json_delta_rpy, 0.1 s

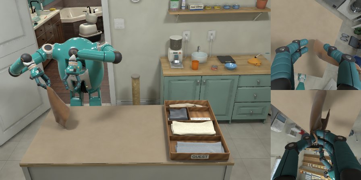R 541 -101 1098, 33 55 -77, -92 36 -13, 0, tips 0 -6 143, 12 7 145, -12 7 144. L 565 75 1101, 50 -8 -86, 32 -91 27, 40, tips 0 29 146, 12 -28 146, -12 -28 147. Base. Camera 2015 549 1878, -87 -3 -48, -2 100 -3

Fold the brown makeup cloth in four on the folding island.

{"right": {"position": {"x": -0.3, "y": 0.9, "z": 2.6}, "rotation": {"roll": -1.8, "pitch": -0.4, "yaw": 0.4}}, "left": {"position": {"x": -0.2, "y": 2.8, "z": -0.3}, "rotation": {"roll": -2.0, "pitch": 1.9, "yaw": 1.7}}}
